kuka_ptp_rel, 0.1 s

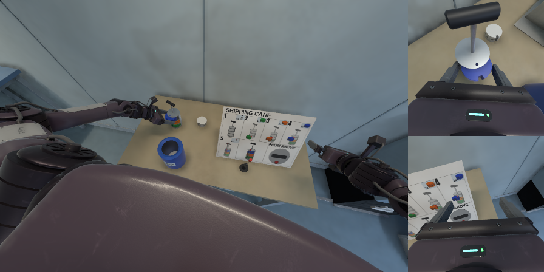R joints -25 71 10 125 -30 -36 88, 513 -338 265, 77 0 -64, 0 -100 0, 110. L joints 26 75 -60 81 -19 20 55, 515 411 101, 55 -44 -71, -62 -79 0, 77. Torso joints 805. Base. Camera 117 26 750, 47 19 -86, 37 -93 0

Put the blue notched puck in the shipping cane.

L: PTP_REL {A1 -0.37, A2 0.24, A3 0.13, A4 0.45, A5 0.47, A6 -0.44, A7 0.57}
L: GRIP(80.8)
